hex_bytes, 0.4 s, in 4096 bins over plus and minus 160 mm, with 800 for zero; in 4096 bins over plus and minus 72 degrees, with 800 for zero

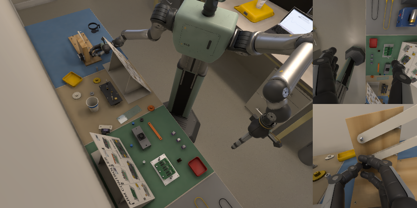R -393 1233 1214, -84 7 -54, -53 10 84, 18, tips 0 -15 143, 23 -6 141, 0 21 148, -23 -6 141. L 465 833 370, 0 100 0, -88 0 -48, 126, tips 0 76 145, 23 -74 147, 0 -74 147, -23 -74 147. Base. Camera 2160, 7 84 53, 100 -8 0

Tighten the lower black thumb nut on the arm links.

8057FF8097FC808916F948008008008008008008008008008008008008047FE802800800800000800800800800800800800800800800800800800800800
